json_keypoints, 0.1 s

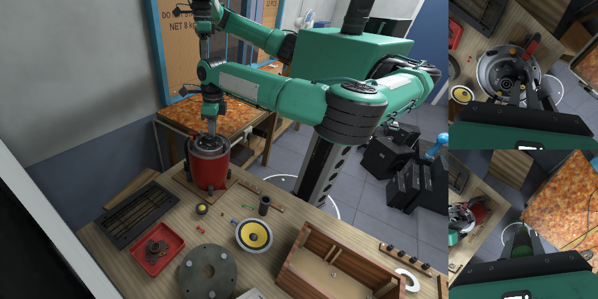R 498 -296 402, 0 0 -100, -26 -97 0, 29. L 582 -31 215, 0 0 -100, -63 -78 0, 13. Base. Camera 837 516 602, -39 -69 -61, -88 46 4
{"right": {"points": [498.5, -295.9, 521.6, 504.5, -272.6, 401.5, 492.0, -320.0, 401.7]}, "left": {"points": [581.4, -30.7, 335.5, 571.4, -43.4, 215.4, 591.9, -17.9, 215.5]}, "base": [0.0, 0.0, 0.000]}

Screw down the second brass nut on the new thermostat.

{"right": {"points": [499.1, -295.6, 521.7, 501.3, -286.4, 401.6, 496.2, -305.7, 401.7]}, "left": {"points": [581.8, -30.5, 343.0, 573.4, -41.4, 223.0, 590.4, -19.4, 223.1]}, "base": [0.1, 0.0, 0.000]}
